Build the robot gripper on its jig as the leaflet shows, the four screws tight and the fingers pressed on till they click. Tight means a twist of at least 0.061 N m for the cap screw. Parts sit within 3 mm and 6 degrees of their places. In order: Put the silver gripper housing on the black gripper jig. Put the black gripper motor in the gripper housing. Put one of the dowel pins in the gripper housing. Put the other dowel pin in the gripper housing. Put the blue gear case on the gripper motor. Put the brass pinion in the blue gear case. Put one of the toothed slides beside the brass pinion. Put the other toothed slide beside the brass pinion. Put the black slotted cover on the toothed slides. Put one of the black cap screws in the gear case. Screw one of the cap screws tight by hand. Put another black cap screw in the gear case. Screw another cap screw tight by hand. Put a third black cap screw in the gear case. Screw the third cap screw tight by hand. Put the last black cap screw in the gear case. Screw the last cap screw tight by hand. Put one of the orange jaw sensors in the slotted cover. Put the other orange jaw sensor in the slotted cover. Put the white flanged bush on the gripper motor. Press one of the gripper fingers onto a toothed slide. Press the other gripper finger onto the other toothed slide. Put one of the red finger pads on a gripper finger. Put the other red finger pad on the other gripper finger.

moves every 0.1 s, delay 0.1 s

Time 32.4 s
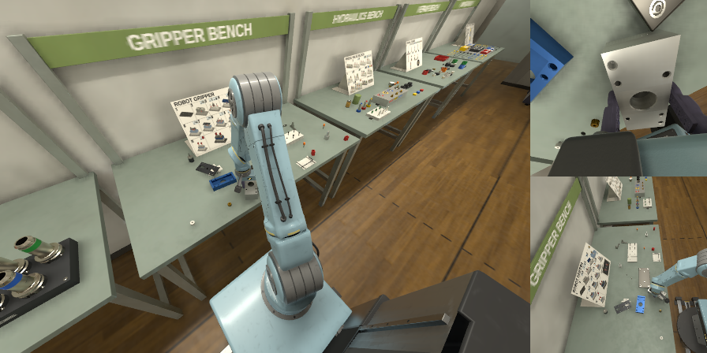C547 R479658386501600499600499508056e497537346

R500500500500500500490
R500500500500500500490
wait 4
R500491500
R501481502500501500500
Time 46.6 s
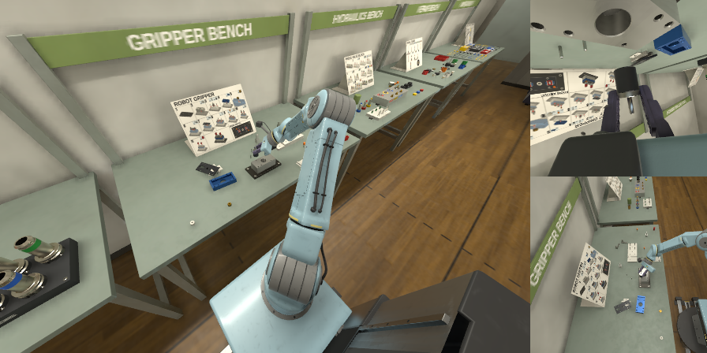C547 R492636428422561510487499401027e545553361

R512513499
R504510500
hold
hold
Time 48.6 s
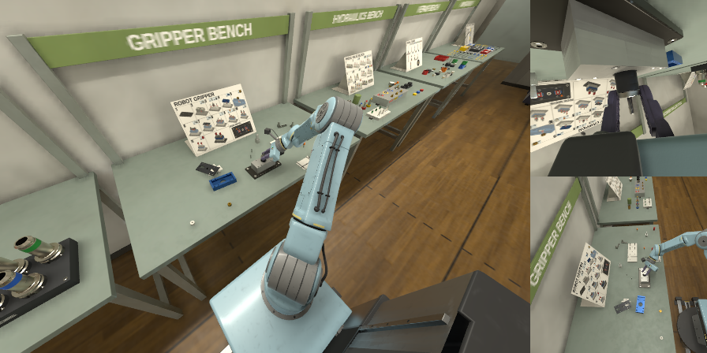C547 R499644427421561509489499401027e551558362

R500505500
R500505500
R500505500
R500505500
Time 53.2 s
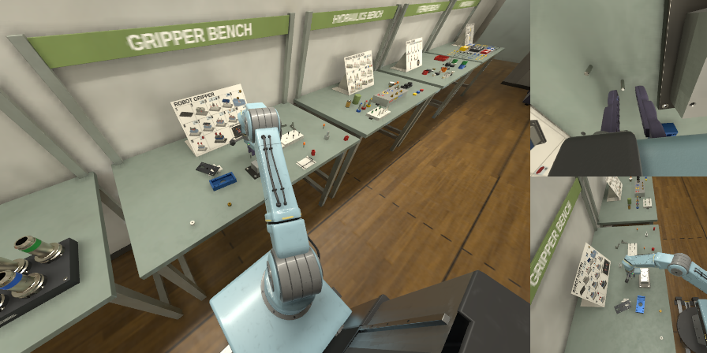C547 R482655444500600499562499421022e500568373

R499511499
R500508499
R501504499
R501501499
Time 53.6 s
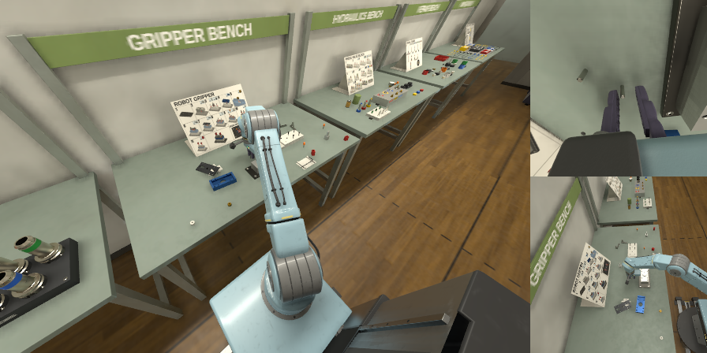C547 R481660444500600499562499421022e499570373

hold
hold
R500500500500500500478
hold
hold
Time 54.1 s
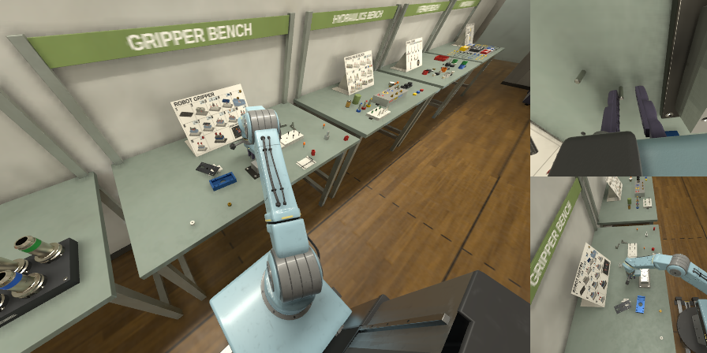C547 R482660443500600499562499421022e499570374

hold
hold
hold
hold
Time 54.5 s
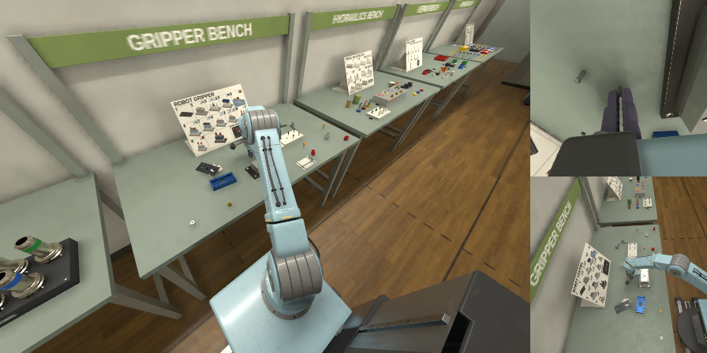C547 R482660443500600499562499421004e499570374

hold
R502491499
R506481498
R520473494
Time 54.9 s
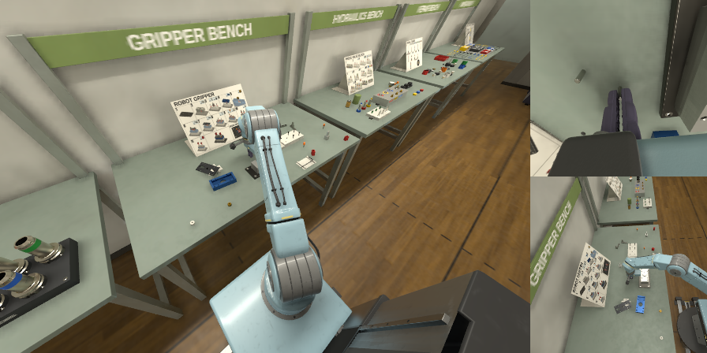C547 R482659443500600499562499421004e500569373

R535472490
R545475487e529471486
R545482487e529476487
R535492490e521485492
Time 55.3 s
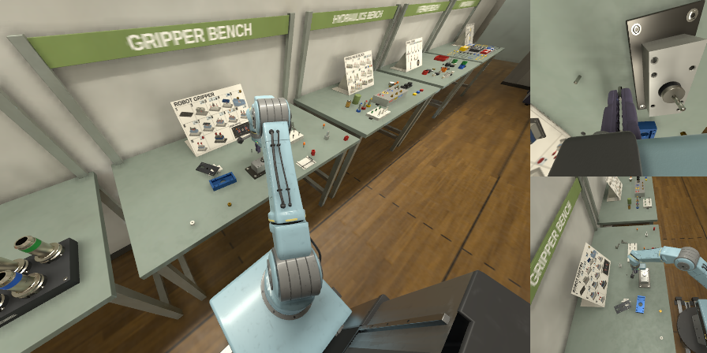C547 R495647440500600499562499421004e508558368

R523499493
R511502497
hold
hold
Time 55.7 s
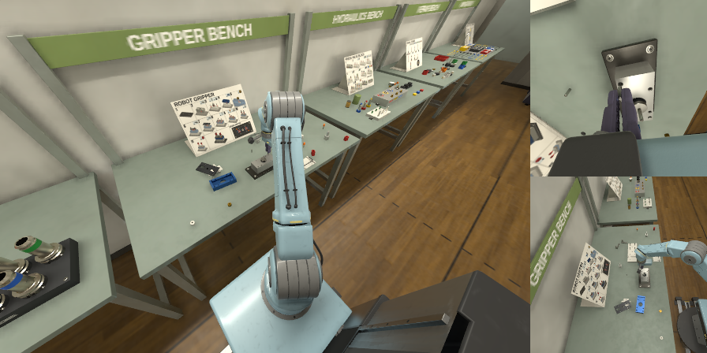C547 R506646436500600499562499421004e514554366

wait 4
R500501500
R499502499499500501500
R499503499
R500504500
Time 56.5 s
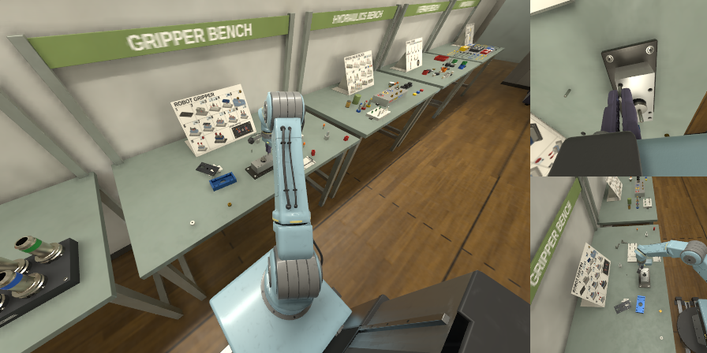C547 R506646436500600498562499421004e515554366

R500504500
R500503500
R500502500
R500503500
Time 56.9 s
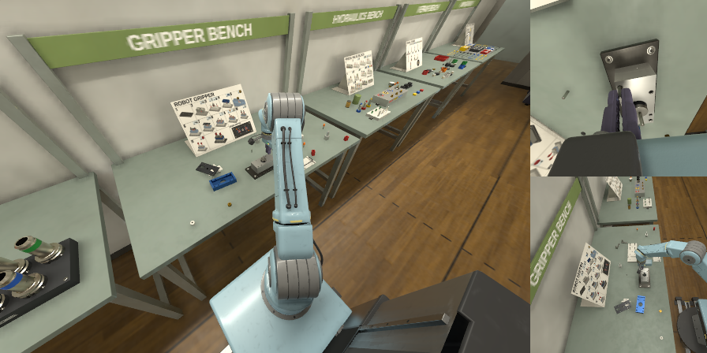C547 R506648436499600498562499421004e515555366

R500504500
R499504500
R500503500
R500503500
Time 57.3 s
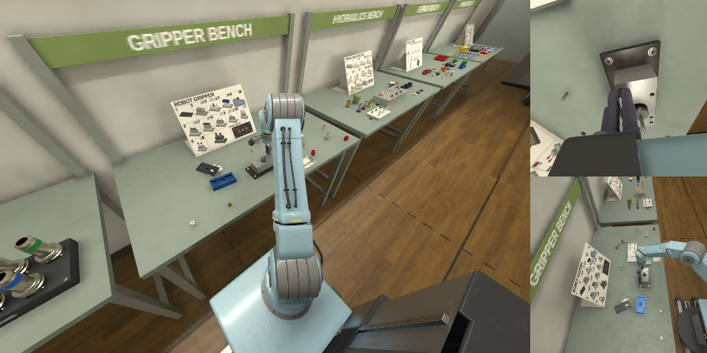C547 R506649436500600498562499421004e515556367

R500502500
R500502500
hold
hold
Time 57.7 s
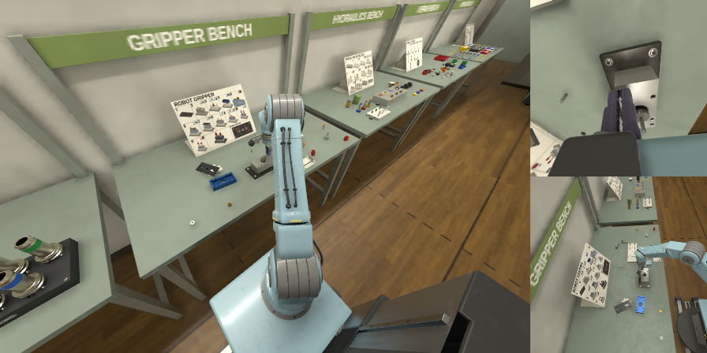C547 R506650436499600498562499421004e515556367

hold
R500501500500500500514
R500501500500500500507
hold
hold
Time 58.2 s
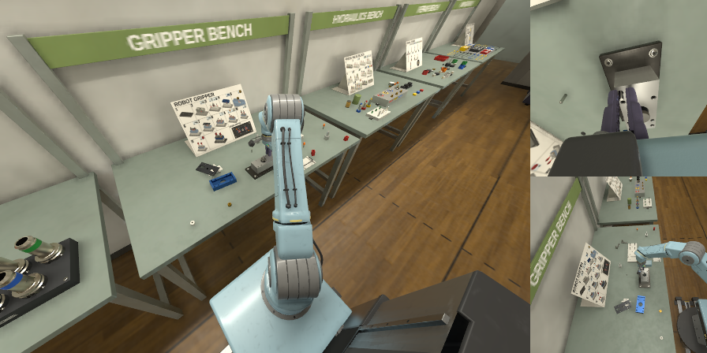C547 R506651436499600498562499421014e515556367

hold
hold
hold
R499499500
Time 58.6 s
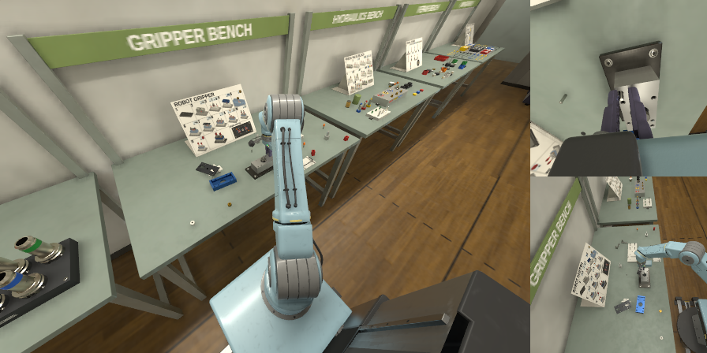C547 R506651436499600498562499421013e515556367

R499497501
R499492501
R500487500
R500484500501500499500
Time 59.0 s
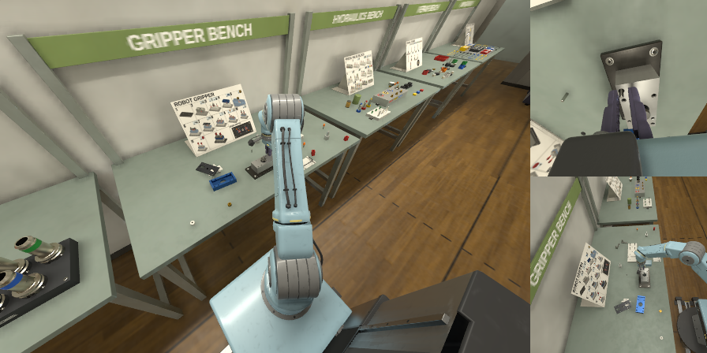C547 R506649436499600498562499421013e514556367

R500485501
R500491500
hold
hold
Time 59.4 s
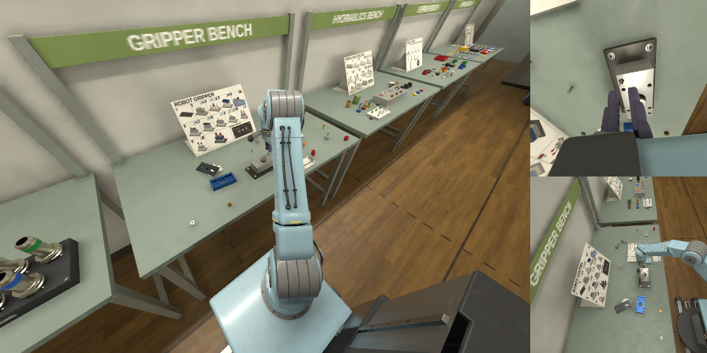C547 R506643437500600499562499421013e514553365

hold
B500497500
B500486500
B500472500
B499459500
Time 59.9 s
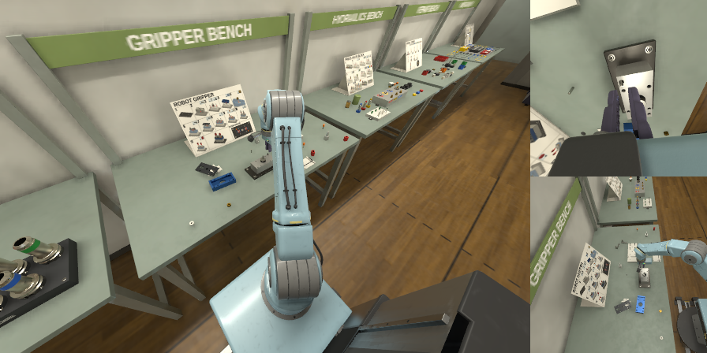C547 R506643437501600499562499421013e515553365

B499449499
B499444499
B499444500
B500447500
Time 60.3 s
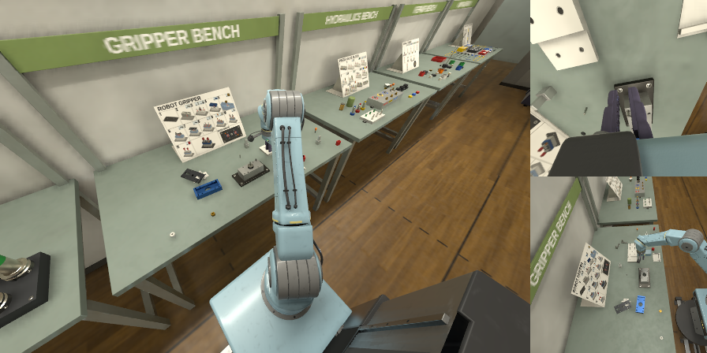C547 R506643436500600499562499421013e514553365

B500453500
B499464500
B499478500
hold
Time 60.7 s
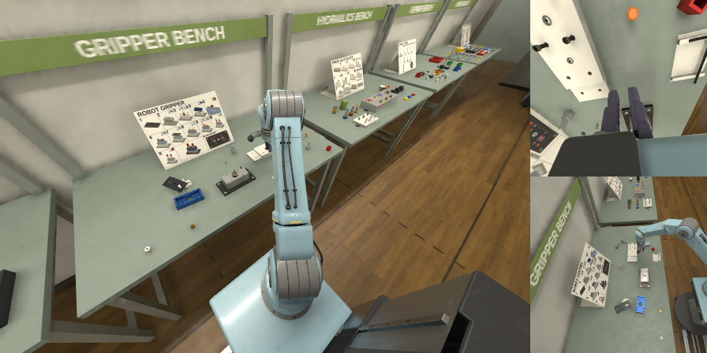C547 R506644436500600499562499421013e514553365

hold
hold
hold
hold
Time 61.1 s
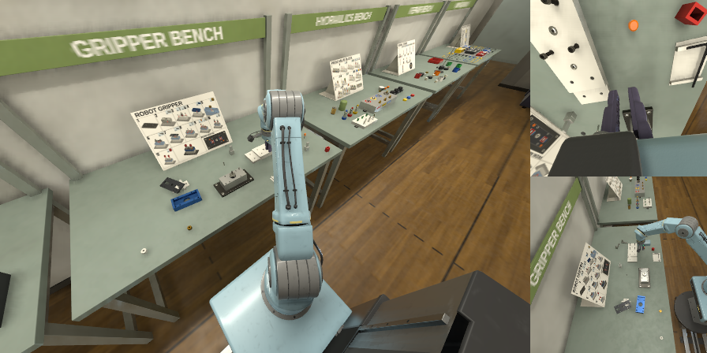C547 R506643437500600499562499421013e514553365

hold
R492501499500499500509
R483501498500497500500
R470502497500492500500
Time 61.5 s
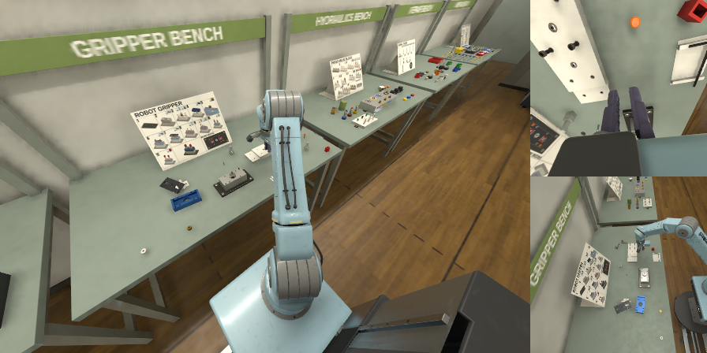C547 R503643436500600499563499422018e513553365

R460502496500488500500
R451503494500483500500
R446504494500478500500
R444504494500476500500
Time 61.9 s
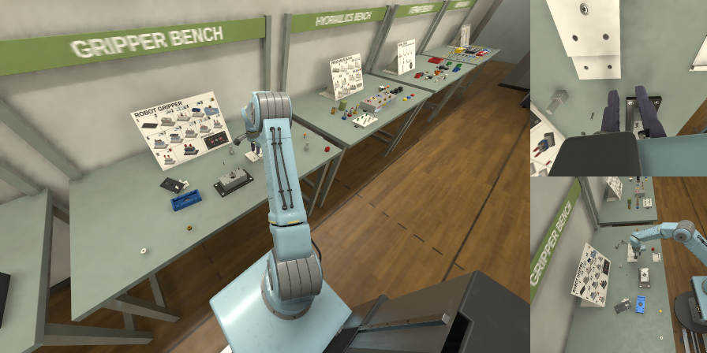C547 R485644434500600499578499437022e506554365

R444504494500475500500
R445505494501476500500
R446508494500478500500
R451512494500482500500
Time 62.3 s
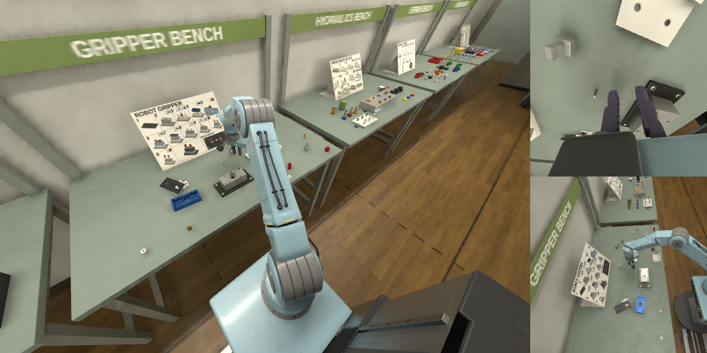C547 R460647432501600500595499470022e494559365

R459516495500486501500
R473517497500491501500
R487515499500496500500
R495508500
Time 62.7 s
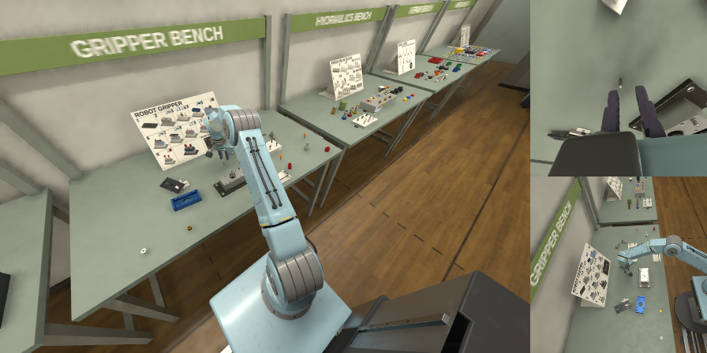C547 R445654430501600499599499488022e485566367

hold
hold
hold
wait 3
R501505498501499500500
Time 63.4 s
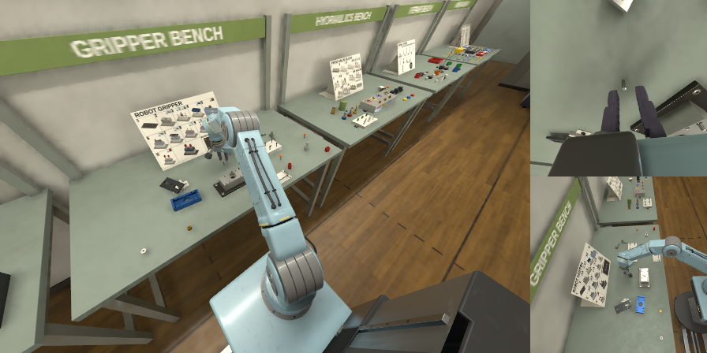C547 R445655430501600499599499488022e484568367

R501510496
R501512497
R501512499e503505504
R501508500
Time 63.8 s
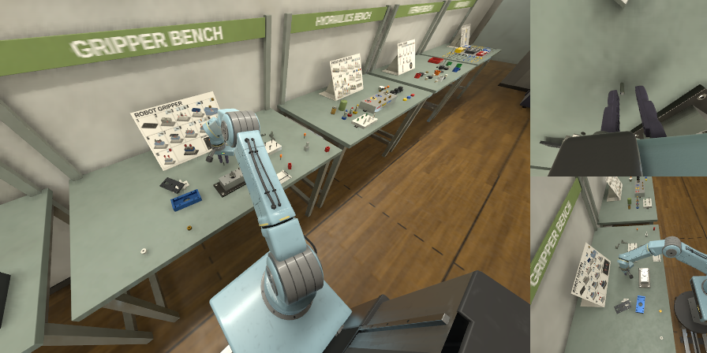C547 R445659429501600500599499489022e484568367

R502504500
hold
hold
R500500500500500500478
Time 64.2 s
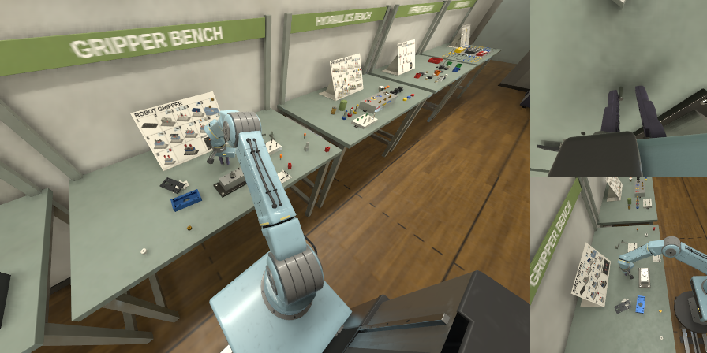C547 R445661429501600500599499489022e485569368

hold
hold
hold
hold
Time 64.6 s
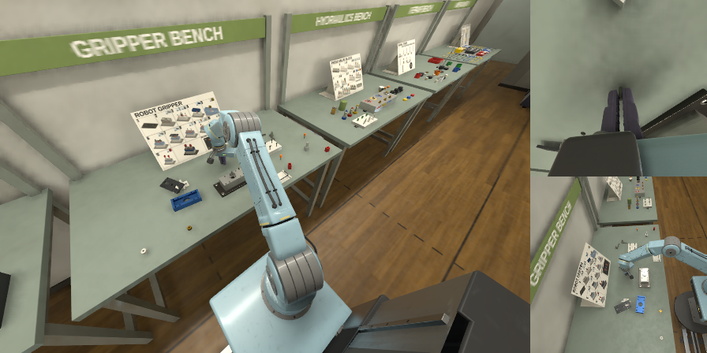C547 R445661429501600500599499489005e485569368

hold
hold
hold
R501491499
R501482496
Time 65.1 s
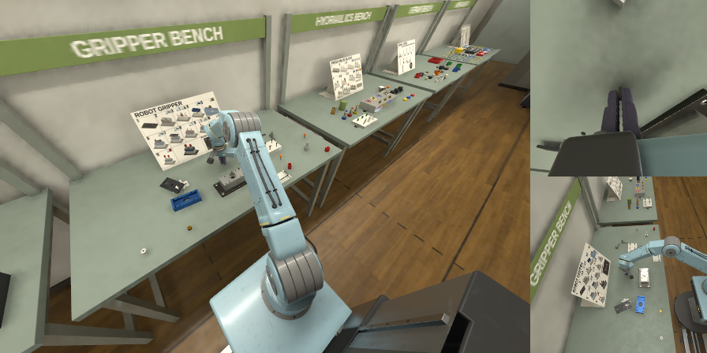C547 R445661429501600500599499489004e485569368

R504474485
R507472473
R511473460
R512481451
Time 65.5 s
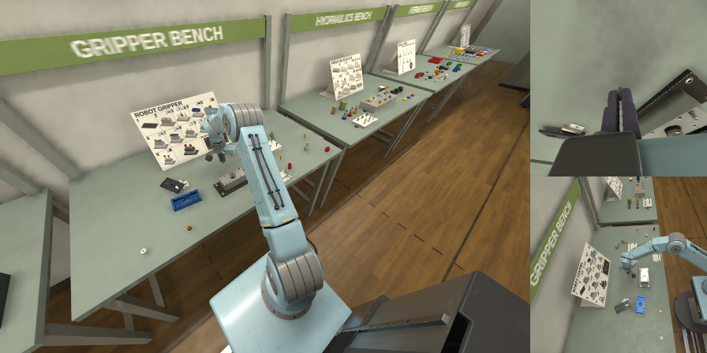C547 R447651422500600500599500489004e487559363

R513488446
R514492445499500500500
R513496449
R511499455
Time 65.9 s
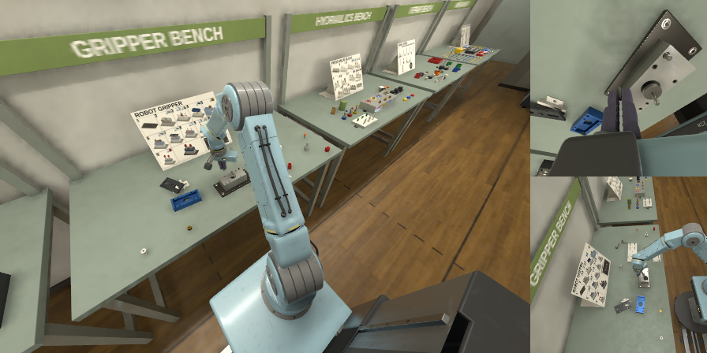C547 R453644400500600500599500489004e492541349

R508504467
R505507481
R502506492
Re503501502
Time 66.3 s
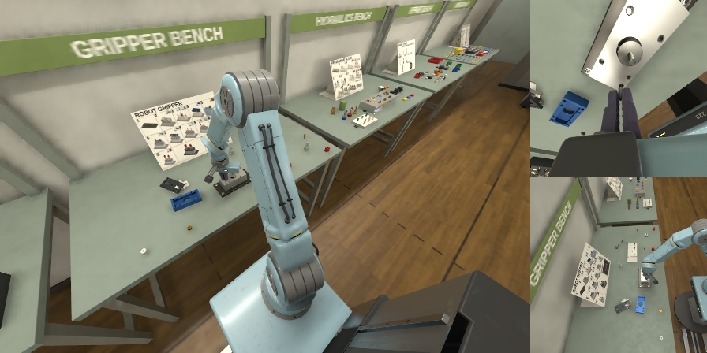C547 R457645385500600500599500489004e494535341

hold
hold
hold
hold
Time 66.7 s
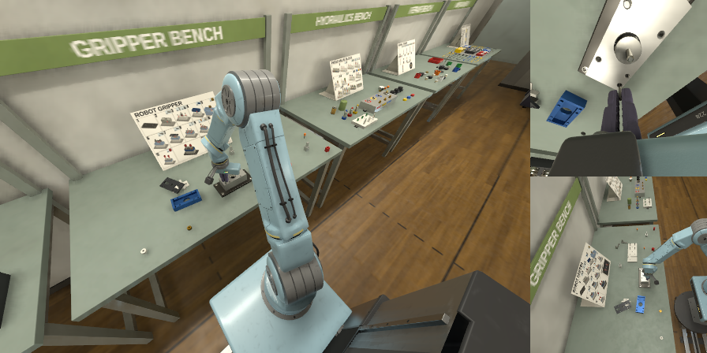C547 R457646385500600500599500489004e495535342

hold
R499501500
R499503500
R499504500
R500503500
R500503500
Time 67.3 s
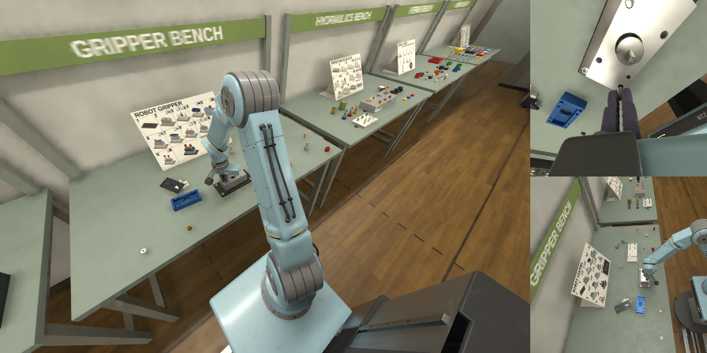C547 R456647385500600500599500489004e494535342

R500503500
R500503500
R500503500
R500504500
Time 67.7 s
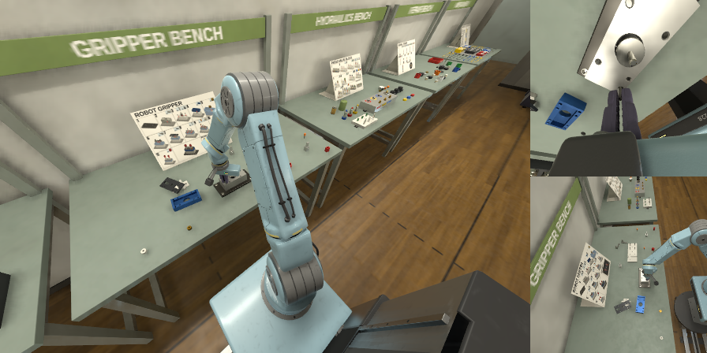C547 R456648385500600500599500489004e494536343

R500504500
R500503500
R500502500
R500502500
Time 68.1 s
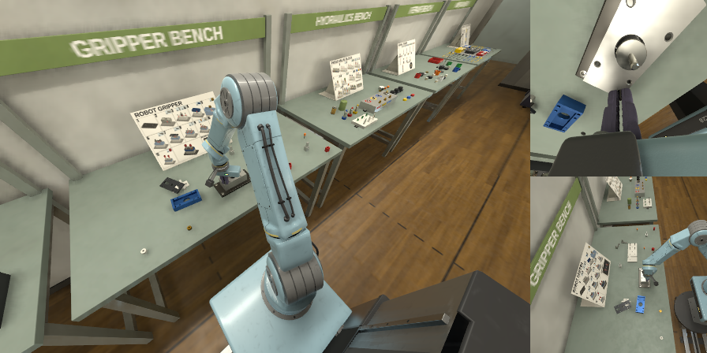C547 R456649385500600500599500489004e493537344

R500503500
hold
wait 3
R500501500500500500514
R500501500500500500507
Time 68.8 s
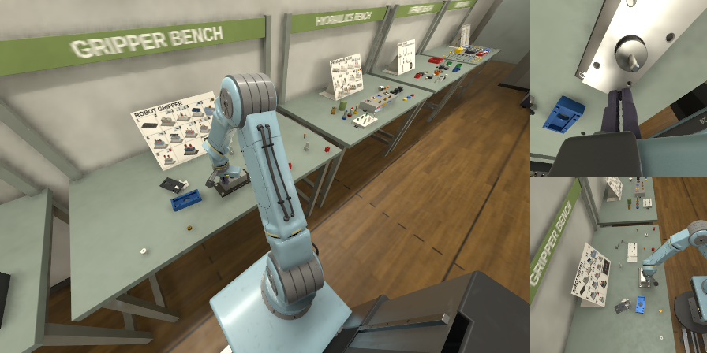C547 R456650385500600500599500489004e493537344

hold
hold
hold
hold
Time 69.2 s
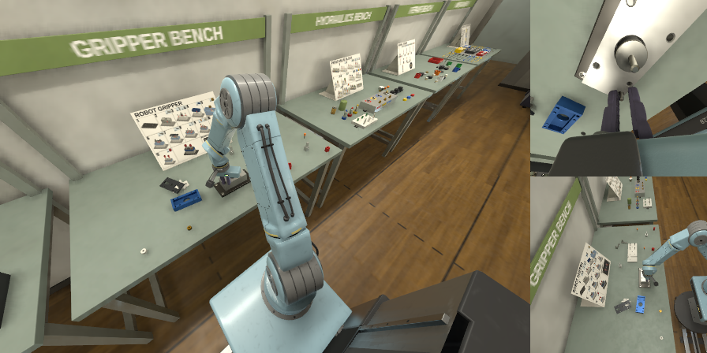C547 R456650385500600500599500489013e493537344

hold
hold
R499499500
R499497500
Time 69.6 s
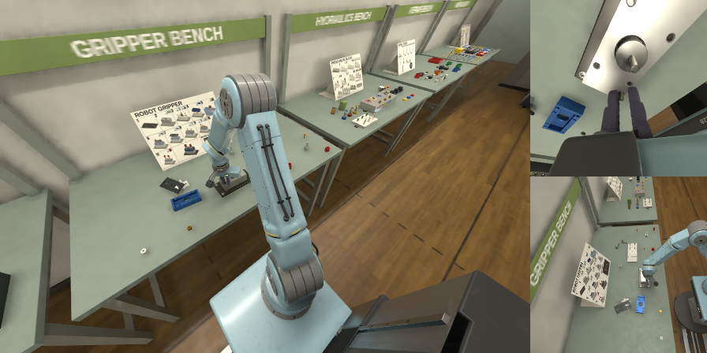C547 R456650385500600500599500489013e493537344

R499491500
R497485499500501500540
R485485497500506500540
R471490494500512500540
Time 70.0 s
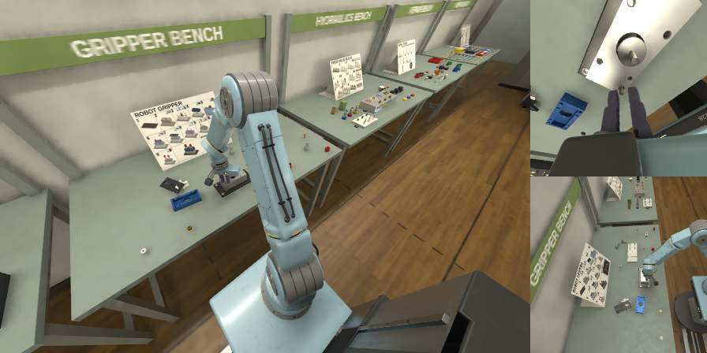C547 R456647384500600500599500488015e494536342

R456496491500522500540
R445500488500531500533
R438505487500537500500
R438508487500539500500
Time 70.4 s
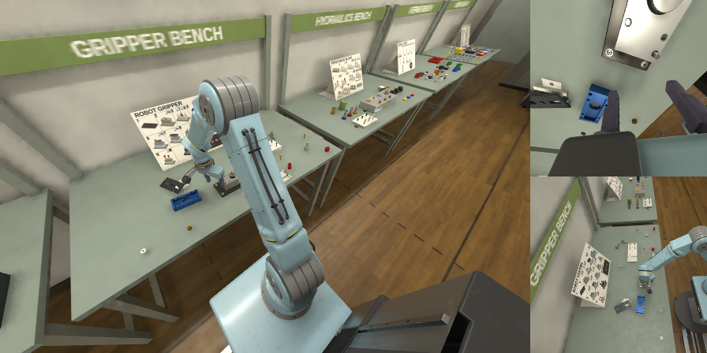C547 R438644381501600500591499458067e482538338

R442513488500535500500
R450517489500528500500
R466519493500518501500
R483518497500509501500e486514503
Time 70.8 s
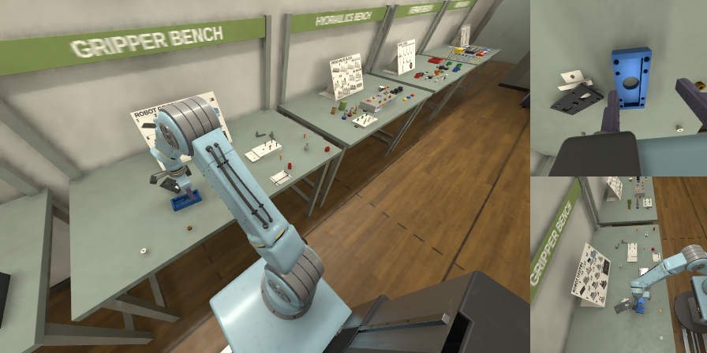C547 R413650375501600500558499418071e462547333

R495511500e496507504
Re500502502
R500500500500500500500
hold
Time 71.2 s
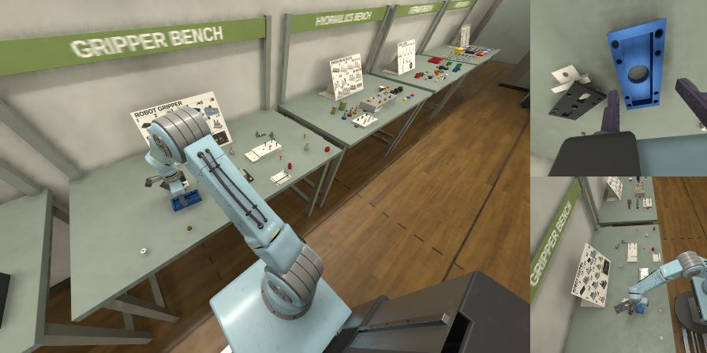C547 R408655374501600500551499414071e458551334

hold
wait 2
R501507500
R501514500
R500517500
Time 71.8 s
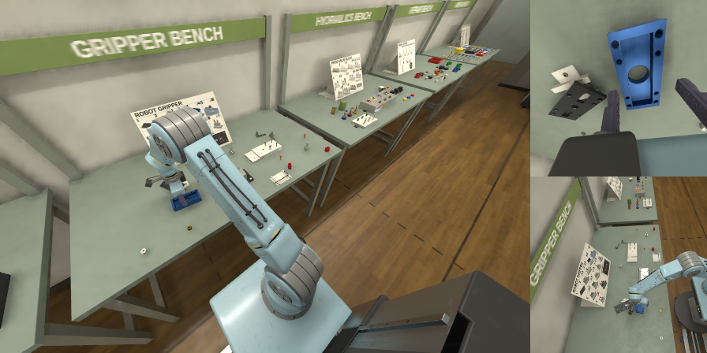C547 R408656374501600500551499414071e457552334

R500515499
R501510498
R501505498
hold
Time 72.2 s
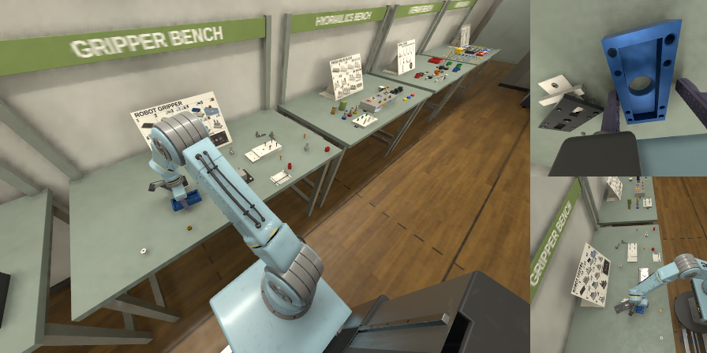C547 R409662374501600500551499414071e456555336

hold
R500500500500500500460
R500500500500500500460
R500500500500500500460
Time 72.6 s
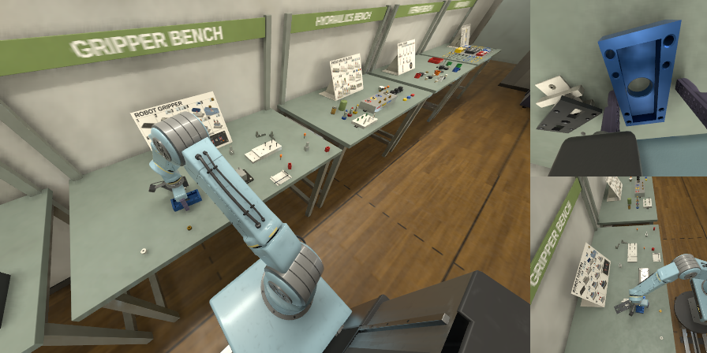C547 R409662374501600500551499414071e455555336

R500500500500500500460
R500500501500500500490
R500500501500500500490
R500500500500500500490
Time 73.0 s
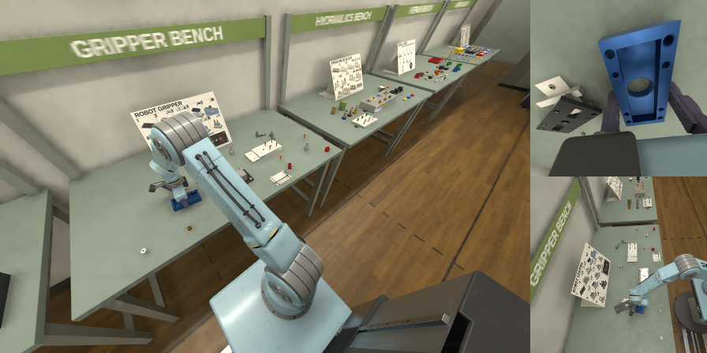C547 R409662374501600500551499414055e455555336

hold
hold
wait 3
R501491501
R502480501
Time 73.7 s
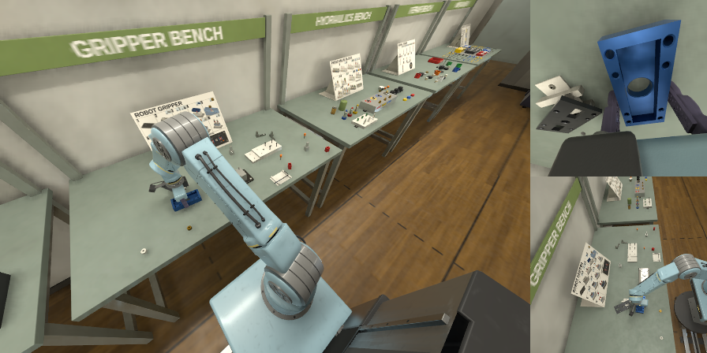C547 R409662374501600500551499414055e455555336

R508466504500499500500
R516457509500498500500
R529457516500497500500
R540465522500496500500
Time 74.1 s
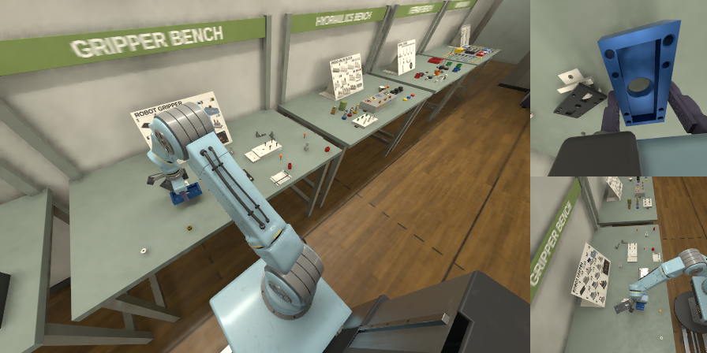C547 R413649376501600500552500415055e462547333

R548476526500496500500e535482509
R551485527500497500500e534487512
R553492529500497499500
R552495528500496499500
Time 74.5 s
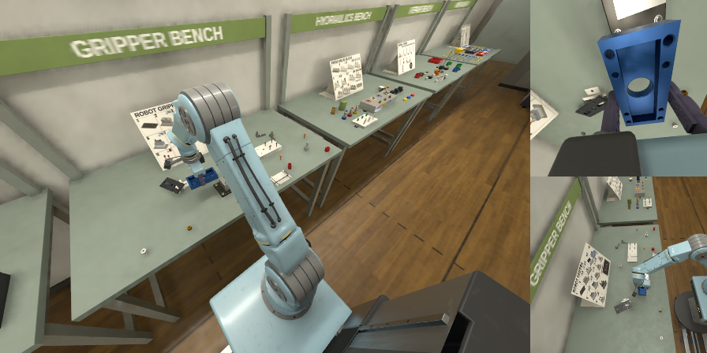C547 R432638387500600500557500418055e477539336

R549498527
R544502523500498500500
R530507516
R516512509
